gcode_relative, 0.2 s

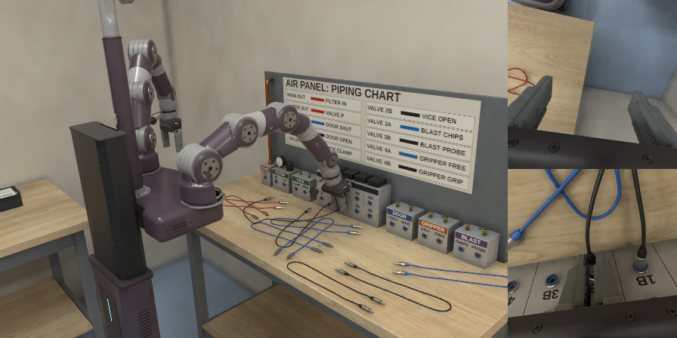R 643 -209 49, 34 0 -94, 1 100 1, 12. L 324 431 236, 0 0 -100, 0 100 0, 94. Base. Camera -624 -1283 802, 59 73 -34, 76 -64 -6

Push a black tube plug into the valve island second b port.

T1 G91 G1 X7.7 Y0.2 Z0.4 A0.3 B-0.4 C-0.5 S0.0
T2 G91 G1 X-0.6 Y0.1 Z0.2
